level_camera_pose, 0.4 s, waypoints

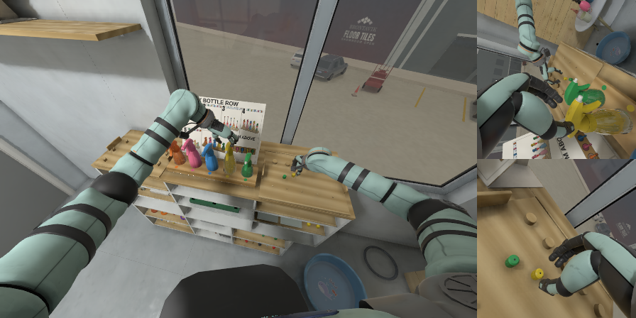R 272 581 466, 0 100 -1, 5 1 100, 30, tips 12 18 105, 20 60 105, 5 60 105. L -46 402 455, 9 94 33, -97 0 26, 33, tips 12 -16 104, 17 -62 105, 3 -62 105. Base. Head -6 45. Camera 633, 0 73 68, 100 0 0
R568645367500600499505501600030t500500500i500500500m500500500 L488601364509594533403500526033t500500500i500500500m500500500 B500500500 E500500

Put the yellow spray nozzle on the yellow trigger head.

R567650367500600499505501600025t501503500i500498500m500499500 L489606366506594534402500519032t501499500i500501500m500501500 E499500
